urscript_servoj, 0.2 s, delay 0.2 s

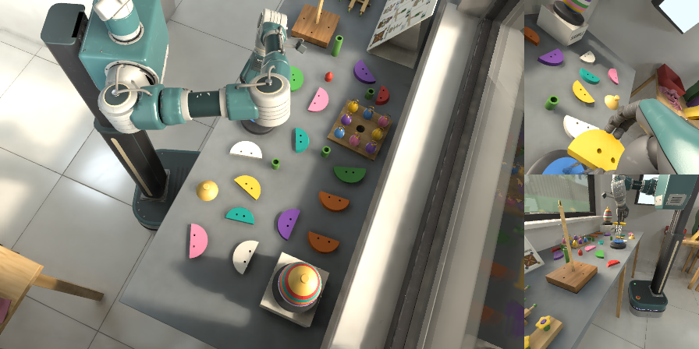R joints 96 -2 -106 94 112 -112 -155, 370 53 989, -3 -8 -100, -34 -94 9, 46, tips 15 15 124, 24 76 125, 7 76 125, -10 43 56, -22 42 51. Torso joints 733. Base. Camera 384 -652 2061, 1 38 -93, 100 6 4
servoj([1.6739, -0.0279, -1.8459, 1.6493, 1.9554, -1.9568, -2.6987])
rq_move(134)
set_thumb([0.015, 0.015, 0.124])
set_index([0.024, 0.076, 0.125])
set_middle([0.007, 0.076, 0.125])
set_ring([-0.010, 0.043, 0.056])
set_little([-0.022, 0.042, 0.051])
set_torso([0.733])
set_base([0.000, 0.000, 0.0000])

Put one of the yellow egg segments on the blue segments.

servoj([1.6639, -0.0294, -1.8517, 1.6478, 1.9464, -1.9511, -2.6982])
rq_move(172)
set_thumb([0.016, 0.025, 0.123])
set_index([0.023, 0.071, 0.124])
set_middle([0.006, 0.071, 0.124])
set_little([-0.021, 0.042, 0.051])
